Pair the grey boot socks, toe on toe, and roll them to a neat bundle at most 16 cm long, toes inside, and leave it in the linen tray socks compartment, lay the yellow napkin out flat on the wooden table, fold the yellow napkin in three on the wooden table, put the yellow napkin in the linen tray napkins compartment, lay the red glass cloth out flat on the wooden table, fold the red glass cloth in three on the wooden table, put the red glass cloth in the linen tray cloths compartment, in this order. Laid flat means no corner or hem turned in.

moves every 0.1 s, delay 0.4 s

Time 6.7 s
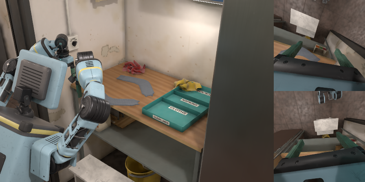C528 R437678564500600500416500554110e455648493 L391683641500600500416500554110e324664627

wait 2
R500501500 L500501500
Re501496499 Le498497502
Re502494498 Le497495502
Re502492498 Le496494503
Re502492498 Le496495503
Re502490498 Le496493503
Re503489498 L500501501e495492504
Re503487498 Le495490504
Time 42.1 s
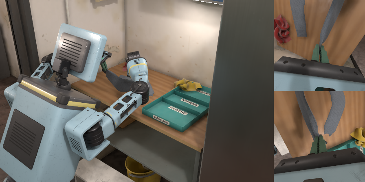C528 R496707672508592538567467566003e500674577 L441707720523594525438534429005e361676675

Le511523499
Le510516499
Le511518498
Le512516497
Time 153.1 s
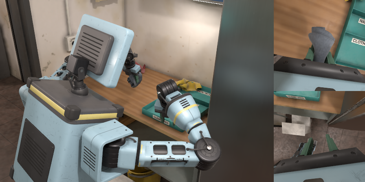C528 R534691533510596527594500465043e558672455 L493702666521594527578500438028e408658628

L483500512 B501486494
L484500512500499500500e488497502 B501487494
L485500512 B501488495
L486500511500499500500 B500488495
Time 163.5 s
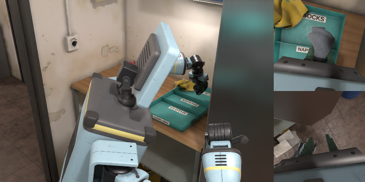C528 R577691450525596515551500414043e547671374 L596712660526593527572500430028e507663627

hold
hold
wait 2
L503501502
L506502504501500499500
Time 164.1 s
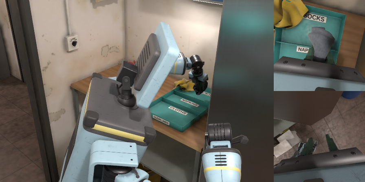C528 R577691450525596515551500414043e547671374 L596712660526593527572500430028e507663627

L510505506
L512507509502500498500
L514509511502499498500
L514511511502499498500
L514513510503499498500
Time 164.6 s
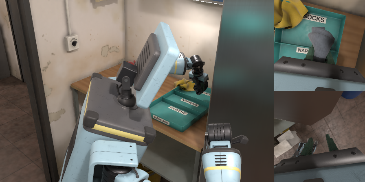C528 R577691450525596515551500414043e547671374 L597713661526593527572500431028e508663626

L512515510503499497500
L509518508502499498500
L506520506501499499500
L505521504501500499500
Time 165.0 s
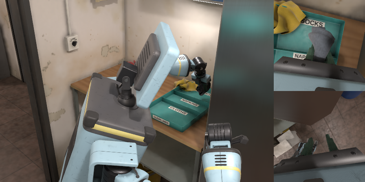C528 R577691450525596515551500414043e547671374 L602716665528591530572500431028e515665623

L504521503501500499500
L503519502
L502517501
L501513501
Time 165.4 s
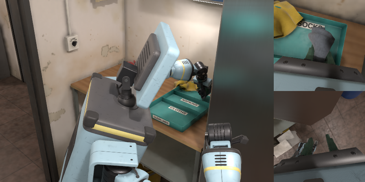C528 R577691450525596515551500414043e547671374 L607725669530590533574500432028e520669619

L500509500
L500504500
hold
L500502500
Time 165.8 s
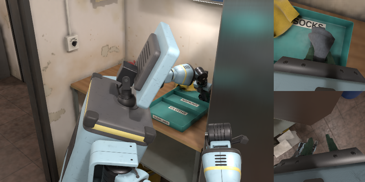C528 R577691450525596515551500414043e547671374 L608733670531589534574500432028e524673617

hold
hold
hold
hold
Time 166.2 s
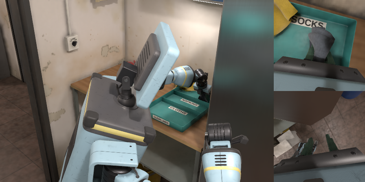C528 R577691450525596515551500414043e547671374 L608735670531589534574500432029e524674616

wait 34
L500501500500500500513
hold
hold
hold
L500500500500500500514
hold
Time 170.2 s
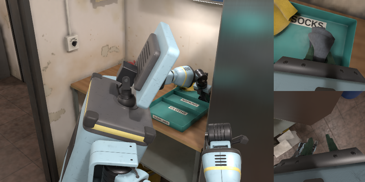C528 R577691450525596515551500414043e547671374 L608735670531589534574500432037e524674616

L500500500500500500514
hold
L500500501500500500513
hold
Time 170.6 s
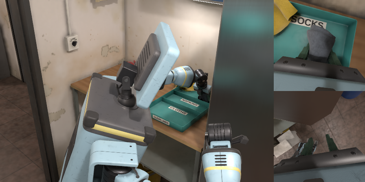C528 R577691450525596515551500414043e547671374 L608735670531589534574500432056e524674616

L500500500500500500514
hold
hold
hold
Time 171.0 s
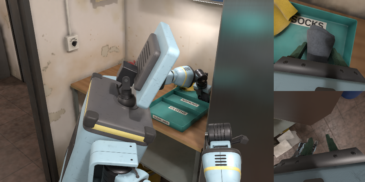C528 R577691450525596515551500414043e547671374 L608735670531589534574500432082e524674616

hold
L499496499
L498490498
L496483497
L496478495
L495473495
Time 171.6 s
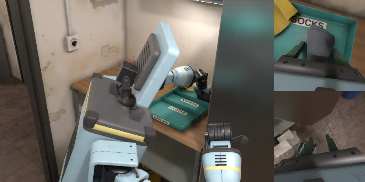C528 R577691450525596515551500414043e547671374 L608735670531589534574500432096e524674616

L495469495500500500503
L494468498
L494469501502499499489
L490472508503498497500
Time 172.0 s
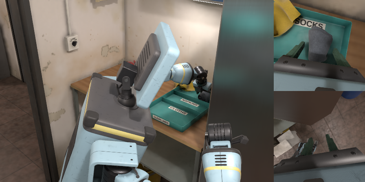C528 R577691450525596515551500414043e547671374 L607729669531589534574500432096e520670620

L485475513503497497484
L481480518503497497500
L480484519503498497492
L478487520503499498500
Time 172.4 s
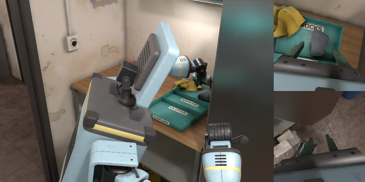C528 R577691450525596515551500414043e547671374 L605717668531589534574500433099e514665623

L477489521503499498493
L477492520502499498500
L479494518502499498496
L484496514
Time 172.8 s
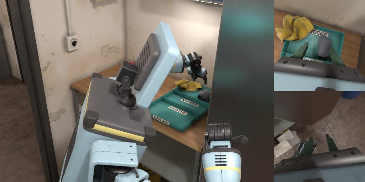C528 R577691450525596515551500414043e547671374 L597706675534585541577500436071e505663628

L488497510501499499500
L494498506
hold
hold
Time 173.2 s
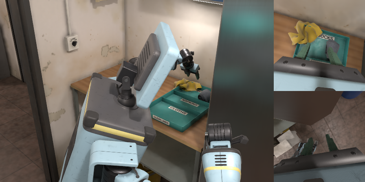C528 R577691450525596515551500414043e547671374 L587702683536582544578500437060e495663631

hold
hold
L498502501501502501500
L496503502502505503503
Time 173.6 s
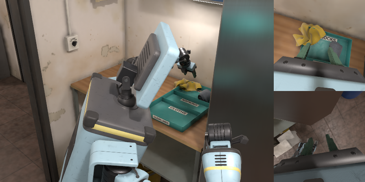C528 R577691450525596515551500414043e547671374 L584701686536581545578500438060e493663632

L494505504503508505500
L493507505503510506496
L491508505504512506500
L490508506504513507500
L490509506504514508500
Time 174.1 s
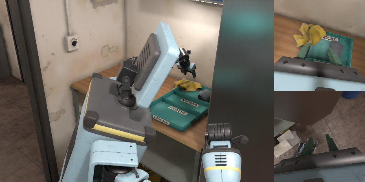C528 R577691450525596515551500414043e547671374 L583702687536581545576503435060e492663632

L491509506505514507496
L490509506505513507500
L490509506505513508500
L490508506504514508500
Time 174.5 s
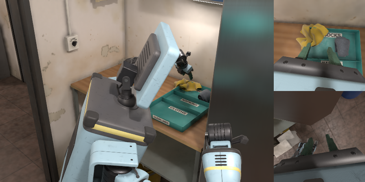C528 R577691450525596515551500414043e547671374 L579705689536582544563513423056e490664632

L490508506504514507496
L490508506505514507500
L491509506505514508500
L491509506504513508500
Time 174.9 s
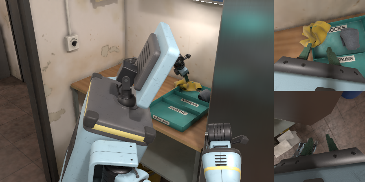C528 R577691450525596515551500414043e547671374 L575709691535583542543526414052e487665633

L491509506504513507496
L491509506505514507500
L490509507505514507500
L490509507505513508500
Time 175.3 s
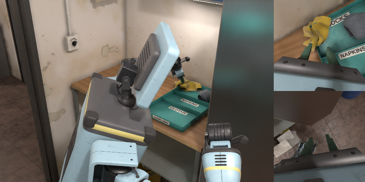C528 R577691450525596515551500414043e547671374 L571712694534585541520535409048e485666633

L490508507505513508496
L491508506504514507500
L490509506504514507500
L490509506505513508500
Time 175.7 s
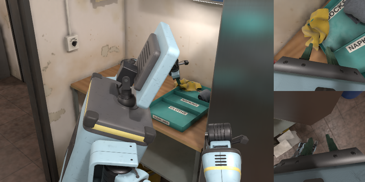C528 R577691450525596515551500414043e547671374 L567716696534586540500542409044e484666633

L491508506505513508497
L492508505504513507500
L492507505503511506500
L494505504503508505500
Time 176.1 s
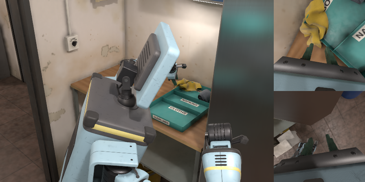C528 R577691450525596515551500414043e547671374 L562720700532587539473547416040e483667633

L496504502502506503500
hold
L499501501500501500503
hold
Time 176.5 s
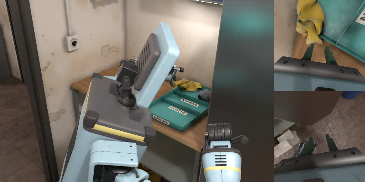C528 R577691450525596515551500414043e547671374 L558724702529588538453548426037e482667633

L500500500500500500496
hold
hold
L501502501
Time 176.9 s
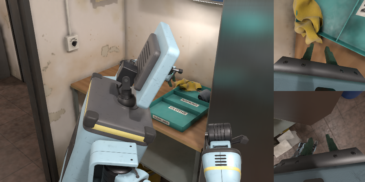C528 R577691450525596515551500414043e547671374 L557725703529588538448548430040e482668634

L502505502
L503509504
L503511506
L504512506
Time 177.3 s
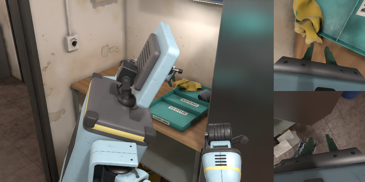C528 R577691450525596515551500414043e547671374 L557725703529588538448548430036e482668634

L504514506
L504513506
L503512506
L503509504
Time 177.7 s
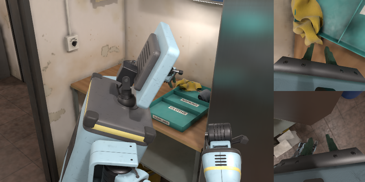C528 R577691450525596515551500414043e547671374 L558728704529588538448548430036e485669633

L502507503500500500495
L502504502
L502503502501500500493
L502503502
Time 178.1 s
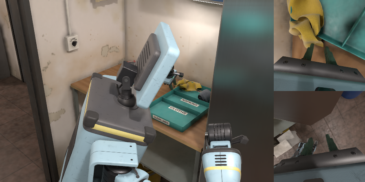C528 R577691450525596515551500414043e547671374 L560734707529588538448548430036e491671632

L501502502500500500495
L502503503
L502502502500500500494
L502503502
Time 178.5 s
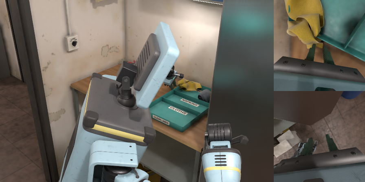C528 R577691450525596515551500414043e547671374 L561736708529588538448548430025e494672631

L502502502500500500495
L502503502
L501502502500500500497
L501503502
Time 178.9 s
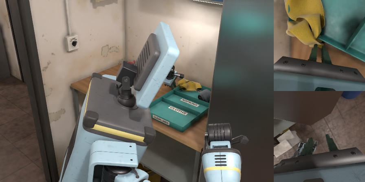C528 R577691450525596515551500414043e547671374 L561736708529588538447548430014e496673630

L501502502500500500506
hold
hold
hold
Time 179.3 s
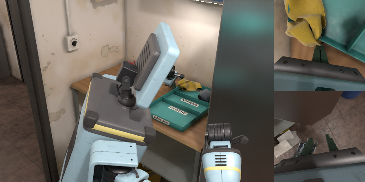C528 R577691450525596515551500414043e547671374 L562737709529588538447548430001e498674630

L500502500500500500495
L501502500
hold
hold
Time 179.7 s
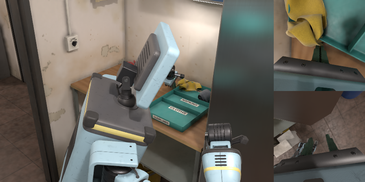C528 R577691450525596515551500414043e547671374 L562737710529588538448548430003e499674629

hold
hold
hold
hold
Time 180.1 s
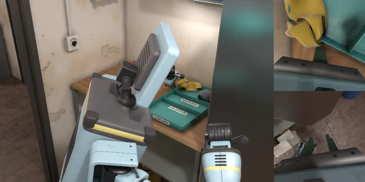C528 R577691450525596515551500414043e547671374 L562737710529588538448548430000e499674629

L498498499500500501514
L496494497500500501510
R500500500 L494488495
L492484494500500500517
L492480495
L494478495500500500532
L496480496
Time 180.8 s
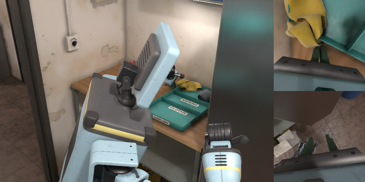C528 R577691450525596515551500414043e547671374 L562736709529588538447548430010e497673630

L497484498500500500510
L499489499
L500492499
L500496500
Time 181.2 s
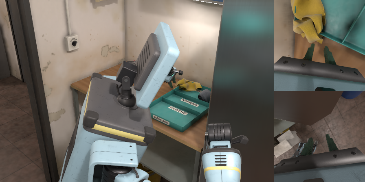C528 R577691450525596515551500414043e547671374 L558728707529588538447548430040e488669633

hold
hold
hold
L503500502501501499505
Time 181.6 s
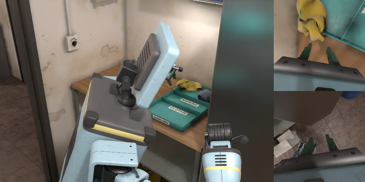C528 R577691450525596515551500414043e547671374 L558723706529588539447548430050e485668633

L506500505502502498507
L509501508503503498500
L511502510503504497503
L512504512505506496500
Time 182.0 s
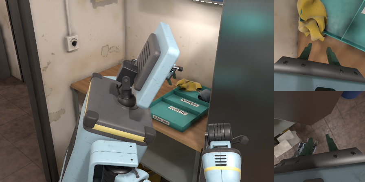C528 R577691450525596515551500414043e547671374 L558722706529588539447548430051e485668633

L511507511506507495500
L507512507
L503517503
L502518501
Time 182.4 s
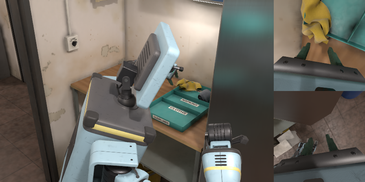C528 R577691450525596515551500414043e547671374 L562723710535585541446553435060e489668632

L501516501
L500512501
L500509500500500500493
L500506500
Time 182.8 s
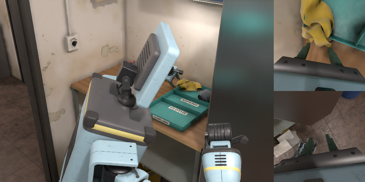C528 R577691450525596515551500414043e547671374 L565729712540581542445558440060e493671631

L500506500500501500489
L500505500
L500504500500500500492
L500505500
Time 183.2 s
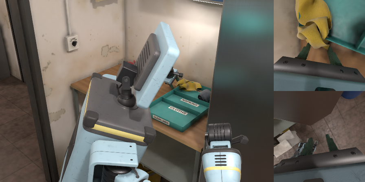C528 R577691450525596515551500414043e547671374 L564733713539581542445558440053e495674631

L501504500501500500494
hold
L500504500500500500493
L500505500
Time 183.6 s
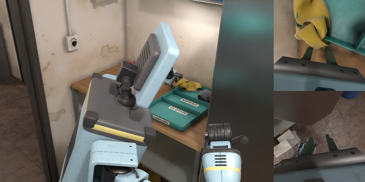C528 R577691450525596515551500414043e547671374 L564734712540582542444558440038e495674631

L500504500500500500494
L500505501
L500504501500500500493
L500505500
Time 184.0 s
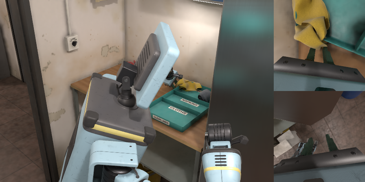C528 R577691450525596515551500414043e547671374 L564735712540581543445558441024e495674631

L500504500500500501497
L500505500
L500504500
L500504500500500500495
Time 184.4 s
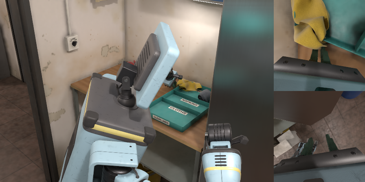C528 R577691450525596515551500414043e547671374 L564736712540581543445559441010e495675631

hold
L500505500
hold
hold
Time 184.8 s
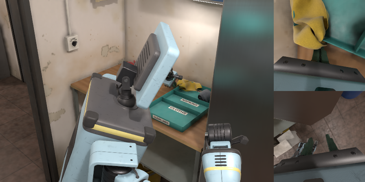C528 R577691450525596515551500414043e547671374 L564737712540581543445558441004e495675630

hold
L500501500
L500496500
L500489500
L501483500
L501479499
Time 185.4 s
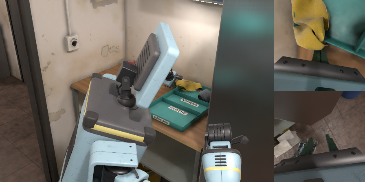C528 R577691450525596515551500414043e547671374 L564737712541581543445559441002e495675631

L501478500
L501478500
L502477500501500499500
L502477500502499498500
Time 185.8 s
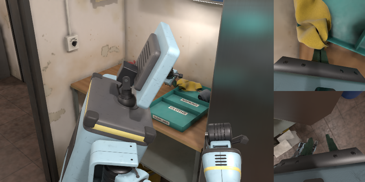C528 R577691450525596515551500414043e547671374 L565733712540581543444558441002e494673631

L503477499502499498500
L504477499502499498500
L504477500502499498500
L504477501503500498500
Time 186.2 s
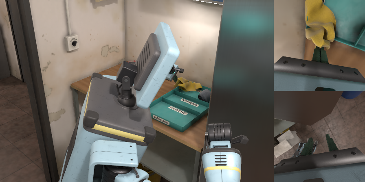C528 R577691450525596515551500414043e547671374 L565723712540581543445559441002e491670632

L506477500503500498500
L506478500502499498500
L507478500502499498500
L506480500502499498500
